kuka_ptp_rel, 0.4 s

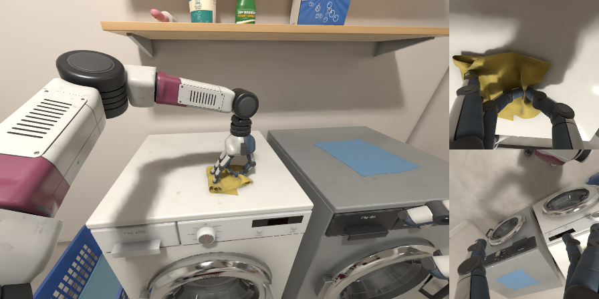R joints 160 39 87 114 121 92 146, 519 -120 1051, 16 6 -98, -35 94 0, 126, tips 0 -76 145, 23 103 129, 0 74 147, -23 103 129. L joints 153 44 50 89 -66 -77 171, 678 312 868, 0 0 -100, 73 -68 0, 0, tips 0 11 143, 23 -84 143, 0 -7 144, -23 -80 144. Torso joints 59. Camera 289 57 1210, 68 55 -48, 63 -78 0

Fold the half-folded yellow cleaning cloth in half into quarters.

L: PTP_REL {A1 1.49, A2 0.13, A3 0.05, A4 -0.13, A5 0.81, A6 -1.38, A7 -0.39}
L: GRIP(0.0)
L: SET_thumb({thumb_x 0.0, thumb_y -1.4, thumb_z -0.4})
L: SET_middle({middle_x 0.0, middle_y 2.2, middle_z -0.5})
L: SET_ring({ring_x 0.0, ring_y 1.0, ring_z 0.0})
